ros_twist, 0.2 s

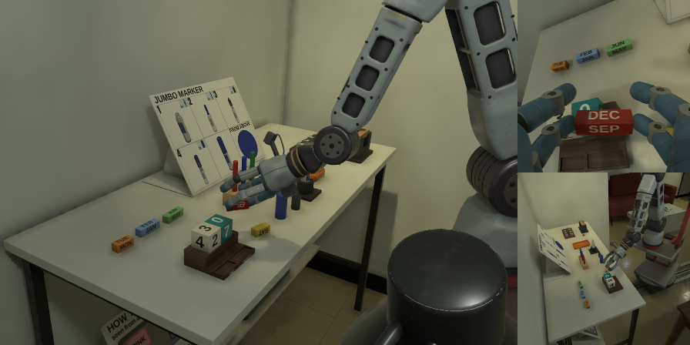R 841 -60 126, 76 -24 -60, -49 -81 -31, 51, tips 19 -34 147, 18 34 147, -18 37 147, -18 -37 147. Base. Camera 780 825 536, 2 -93 -37, -100 -4 5

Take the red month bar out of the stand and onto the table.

twist: {linear: {x: 0.042, y: -0.091, z: 0.003}, angular: {x: 0.30, y: 0.58, z: 0.13}}
gripper: {position: 0.052}
thumb: {thumb_x: 0.000, thumb_y: 0.000, thumb_z: 0.000}
index: {index_x: 0.000, index_y: 0.000, index_z: 0.000}
middle: {middle_x: 0.000, middle_y: 0.000, middle_z: 0.000}
ring: {ring_x: 0.000, ring_y: 0.005, ring_z: -0.002}
cmd_vel: {linear: {x: 0.000, y: 0.000}, angular: {z: 0.00}}
